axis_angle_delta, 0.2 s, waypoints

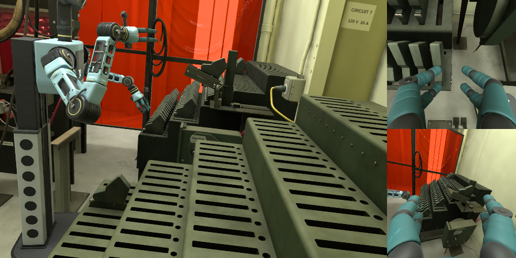R 402 -146 696, 56 83 -7, 82 -53 24, 112, tips 19 -66 131, 19 66 131, -19 66 131, -19 -66 131. L 459 444 214, 57 -12 -82, -21 -98 0, 35, tips 19 26 131, 19 -26 131, -19 -26 131, -19 26 131. Base. Camera 385 -1518 742, 20 93 -31, 98 -17 11

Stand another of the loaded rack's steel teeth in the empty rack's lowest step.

right position: 0.1 0.0 0.0; rotation: 0.99 -0.15 0.06 0.1
left position: 0.0 0.0 0.0; rotation: 0.93 0.29 0.23 0.1; gripper: 3.5; thumb: 0.0 0.0 0.0; index: 0.0 0.0 0.0; middle: 0.0 0.1 0.0; ring: 0.0 0.0 0.0
base: 0.6 2.9 0.0
